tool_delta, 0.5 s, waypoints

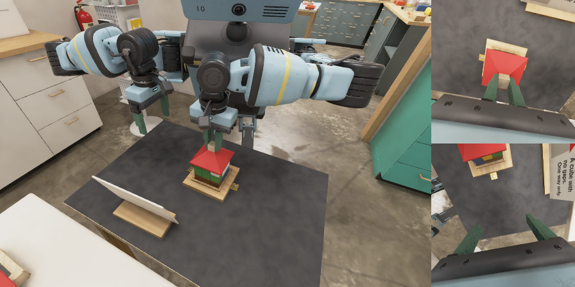R -175 348 493, 0 100 0, -44 0 -90, 95. L 0 374 418, 0 100 -1, -90 0 44, 21. Base. Camera 523, 1 66 75, 100 -2 0

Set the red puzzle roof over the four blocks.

R500500500 L500500500500500500513
